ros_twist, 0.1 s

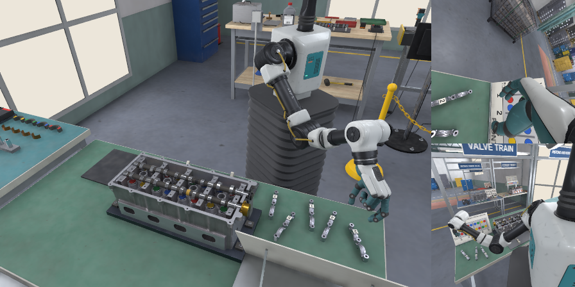R 601 -257 201, -6 -30 -95, 99 9 -9, 53, tips 15 13 125, 24 80 126, 6 83 125, -10 40 66, -21 39 60. Base. Camera 937 -900 853, -73 37 -57, 47 88 -3

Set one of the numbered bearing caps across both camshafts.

twist: {linear: {x: -0.009, y: 0.081, z: -0.031}, angular: {x: 0.19, y: -0.04, z: 0.65}}
gripper: {position: 0.035}
thumb: {thumb_x: 0.000, thumb_y: 0.034, thumb_z: -0.002}
index: {index_x: 0.000, index_y: -0.044, index_z: 0.000}
middle: {middle_x: 0.000, middle_y: -0.038, middle_z: -0.001}
ring: {ring_x: 0.000, ring_y: 0.000, ring_z: 0.000}
little: {little_x: 0.000, little_y: 0.000, little_z: 0.000}
cmd_vel: {linear: {x: 0.000, y: 0.000}, angular: {z: 0.00}}
